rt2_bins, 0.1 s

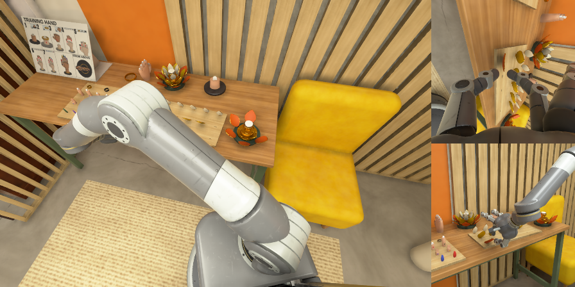R 634 434 85, 68 -34 -65, 58 -30 76, 15, tips 0 -20 175, 30 124 157, 0 18 178, -30 125 157. Base. Head -10 56. Camera 10 145 771, 55 -10 -83, -17 -98 0

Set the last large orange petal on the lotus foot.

0 133 126 123 128 128 128 230 128 128 128 128 128 128 128 128 128 128 128 128 128 128 128 128 128
